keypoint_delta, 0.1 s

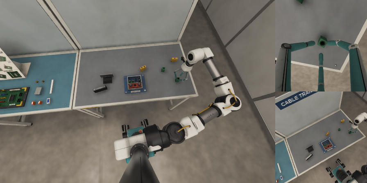R 384 858 479, 0 100 -1, 99 0 -17, 43, tips 0 -28 199, 24 14 199, -24 14 200. Base. Camera 945, -1 93 36, 100 1 0

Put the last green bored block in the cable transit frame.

R506509501504499498496499502t500500500i500500500m500500500 B500500500
